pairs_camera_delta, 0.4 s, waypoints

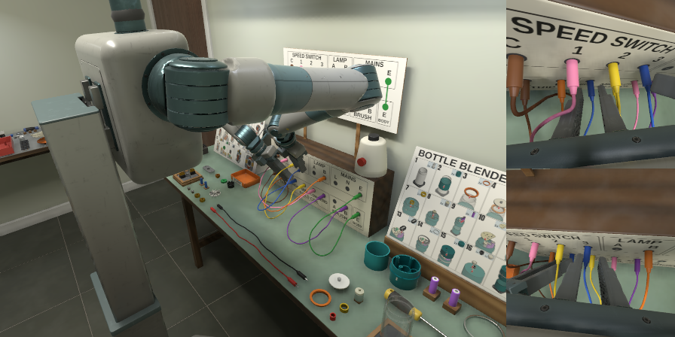R 185 -7 1282, 37 54 76, 57 52 -64, 27. L 147 37 1379, 69 65 32, 50 -11 -86, 27. Camera 1592, -7 -89 -45

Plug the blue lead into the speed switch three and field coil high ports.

R: position x=-15 y=+54 z=-100 rotation rx=-1.6 ry=+17.5 rz=+9.4 | L: position x=-77 y=-56 z=-31 rotation rx=-0.5 ry=-19.7 rz=-3.0
